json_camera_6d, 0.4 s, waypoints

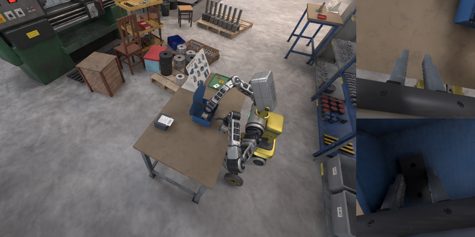R 218 3 1338, -20 52 83, 47 -69 55, 35. L 302 90 1094, -23 50 83, 46 -70 55, 24. Base. Camera 1081, 2 -61 -79
{"right": {"position": [0.218, 0.003, 1.338], "rotation": [-0.861, -0.498, 0.101, 0.466, -0.695, 0.548], "gripper": 0.035}, "left": {"position": [0.302, 0.090, 1.094], "rotation": [-0.856, -0.513, 0.073, 0.464, -0.697, 0.547], "gripper": 0.024}, "base": [0.000, 0.000, 0.000]}

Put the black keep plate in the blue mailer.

{"right": {"position": [0.218, 0.005, 1.341], "rotation": [-0.862, -0.497, 0.101, 0.465, -0.696, 0.547], "gripper": 0.050}, "left": {"position": [0.302, 0.090, 1.094], "rotation": [-0.856, -0.512, 0.073, 0.464, -0.697, 0.547], "gripper": 0.024}, "base": [0.000, 0.000, 0.000]}
